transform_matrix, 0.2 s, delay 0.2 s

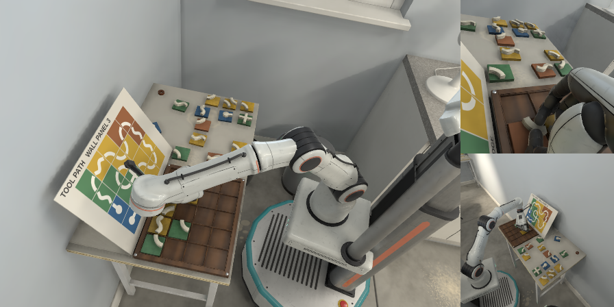R 592 254 21, 25 -17 -95, -47 -88 3, 0, tips 25 52 154, 26 80 157, 9 64 89, -15 61 79, -31 60 72. Base. Camera 312 756 930, 14 -62 -77, -93 -35 11
matrix: 0.849 -0.465 0.251 0.592 -0.436 -0.885 -0.166 0.254 0.299 0.031 -0.954 0.021; gripper: 0.000; thumb: 0.025 0.052 0.154; index: 0.026 0.080 0.157; middle: 0.009 0.064 0.089; ring: -0.015 0.061 0.079; little: -0.031 0.060 0.072
base: 0.000 0.000 0.000

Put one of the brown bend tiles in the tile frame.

matrix: 0.850 -0.464 0.250 0.590 -0.436 -0.885 -0.164 0.250 0.297 0.031 -0.954 0.017; gripper: 0.002; thumb: 0.025 0.050 0.154; index: 0.026 0.082 0.157
